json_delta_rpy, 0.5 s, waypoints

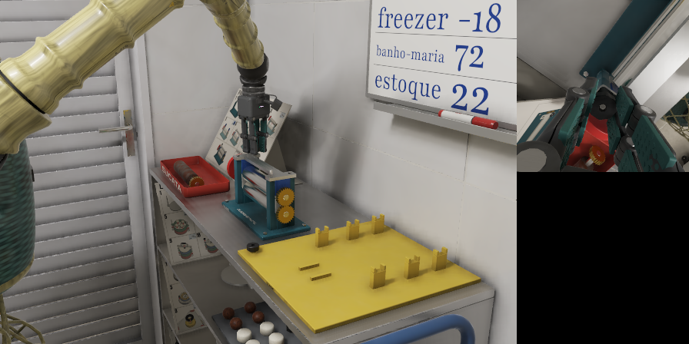R 797 54 176, 0 0 -100, -96 -27 0, 23. Base. Camera 88 -1170 546, 48 82 -30, 86 -51 -2

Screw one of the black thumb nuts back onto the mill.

{"arm": {"position": {"x": 0.7, "y": -2.0, "z": -0.6}, "rotation": {"roll": -0.4, "pitch": 0.3, "yaw": -1.5}, "grip": 0.33}, "base": {"forward": 0.2, "left": 0.1, "turn_left": 0.0}}
